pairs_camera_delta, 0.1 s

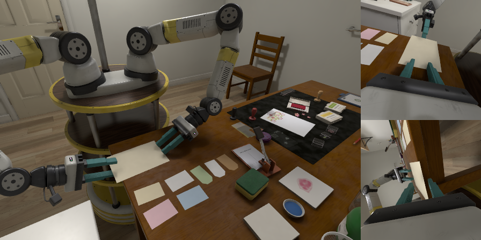R -242 168 681, 81 -1 59, -28 88 38, 46. L -72 108 768, -76 64 -13, -52 -47 72, 40. Camera 527, 1 -84 -55

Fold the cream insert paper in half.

R: position x=+0 y=+0 z=+0 | L: position x=+0 y=+4 z=+3 rotation rx=+0.4 ry=+0.2 rz=-0.4
